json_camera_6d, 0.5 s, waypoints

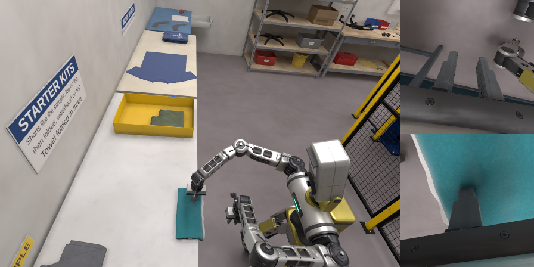R -33 388 1320, -10 72 69, -99 -6 -9, 0. L 172 475 1191, -17 72 68, 99 10 13, 28. Base. Camera 2010, 11 -72 -68
{"right": {"position": [-0.033, 0.388, 1.320], "rotation": [0.021, 0.695, -0.719, -0.994, -0.060, -0.086], "gripper": 0.000}, "left": {"position": [0.172, 0.475, 1.191], "rotation": [-0.024, -0.690, 0.723, 0.986, 0.104, 0.132], "gripper": 0.028}, "base": [0.000, 0.000, 0.000]}

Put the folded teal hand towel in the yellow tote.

{"right": {"position": [-0.032, 0.388, 1.321], "rotation": [0.021, 0.693, -0.720, -0.994, -0.066, -0.092], "gripper": 0.000}, "left": {"position": [0.151, 0.481, 1.196], "rotation": [-0.025, -0.693, 0.721, 0.904, 0.292, 0.312], "gripper": 0.040}, "base": [0.000, 0.000, 0.000]}
